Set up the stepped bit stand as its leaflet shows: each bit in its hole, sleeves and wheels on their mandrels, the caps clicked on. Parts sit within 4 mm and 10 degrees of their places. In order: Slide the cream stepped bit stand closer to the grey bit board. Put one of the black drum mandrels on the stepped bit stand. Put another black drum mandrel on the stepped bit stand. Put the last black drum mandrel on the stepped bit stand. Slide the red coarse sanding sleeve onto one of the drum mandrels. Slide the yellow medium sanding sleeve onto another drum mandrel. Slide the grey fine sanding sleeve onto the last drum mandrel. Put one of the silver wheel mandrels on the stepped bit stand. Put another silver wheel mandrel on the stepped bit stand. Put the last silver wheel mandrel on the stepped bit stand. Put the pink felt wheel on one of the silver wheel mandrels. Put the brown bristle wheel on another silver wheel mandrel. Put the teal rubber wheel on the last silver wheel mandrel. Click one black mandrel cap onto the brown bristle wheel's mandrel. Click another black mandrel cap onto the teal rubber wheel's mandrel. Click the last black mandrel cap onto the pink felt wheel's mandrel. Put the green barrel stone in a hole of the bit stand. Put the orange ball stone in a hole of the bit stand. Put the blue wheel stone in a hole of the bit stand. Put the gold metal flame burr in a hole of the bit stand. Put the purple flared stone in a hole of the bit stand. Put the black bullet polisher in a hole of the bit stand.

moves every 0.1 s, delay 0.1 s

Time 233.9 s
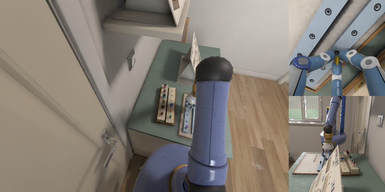C554 R576685359498600499401498514008t500488647i510506648m490506648e548561311

Rt500504497i493496495m507496495
R500497500
R500492500i494497496
R500486499m506497497
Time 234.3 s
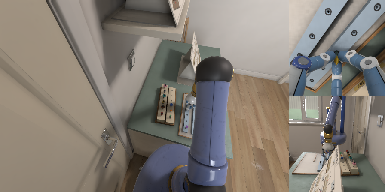C554 R576684359498600499401498514006t500488646i509505647m490505647e548561310

R500483500
R500481500
R500481500
R500488500
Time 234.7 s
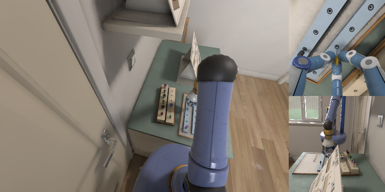C554 R576676359498600499401498514006t500488646i510505646m490505647e547556307

hold
hold
R498494502
R493488504
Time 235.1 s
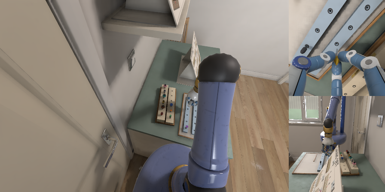C554 R576674359498600499401498514006t500488646i510505646m490505647e546556306

R482487509
R472489515501501500500
R465492520e478503502
R461495522501501500500
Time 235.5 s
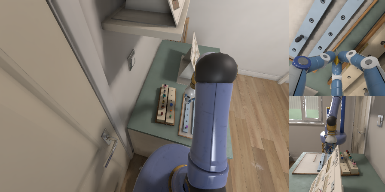C554 R567669364498600500401498515006t500488646i509505646m490505647e540555305

R461500523501501499500
R464505521501501500500
R475512514501501500500i495497498
R486515509
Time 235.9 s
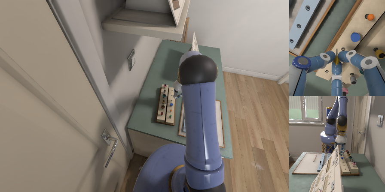C554 R551670373499600501401499516006t500488646i509505646m490505647e532559309

R494513504
R498510501
R500506500
R500503500
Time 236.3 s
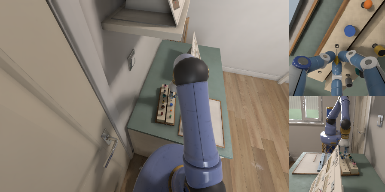C554 R548675375499600501401499517006t500488646i510505647m490505647e532562311

R500502499
hold
hold
hold
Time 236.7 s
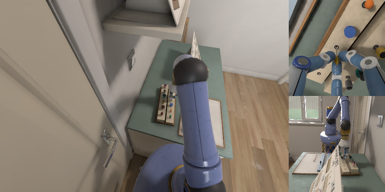C554 R548676375499600501401499516006t500488646i510505647m490505647e532562311

R500501500
R500503500
R501504499
R501504499
R500504500
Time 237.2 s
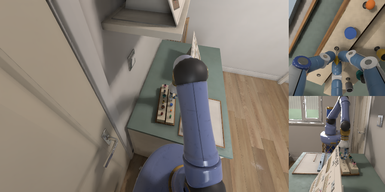C554 R548678375499600501401499516006t500488646i510505647m490505647e532563312

R500503500
R500503500
R500504500i495496497
R500504500
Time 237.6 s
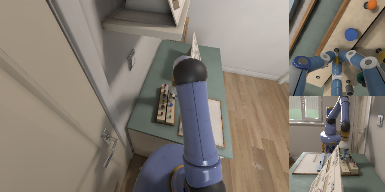C554 R548680375499600501401499517006t500488646i510505647m490505647e532564312

R500504500
R500505500
R500505500
R500504500
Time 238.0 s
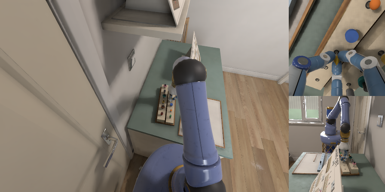C554 R548682375499600501401499517006t500488646i510505647m490505647e532565313

hold
hold
Ri496497498m505498498
Rt500501499i498499499m502499499
Rt500499500i501500500m499500500
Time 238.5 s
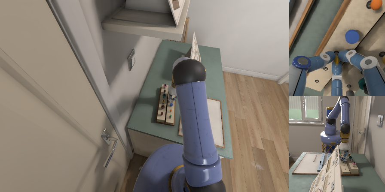C554 R548682375499600501401499517007t500488646i510505647m490506647e532565313

Rt500499500i501501500m499501500
Rt500498500i502501500m498501500
Rt500498500i502501500m498501500
Rt500495500i505503500m495503500
Ri505503500m495503500
hold
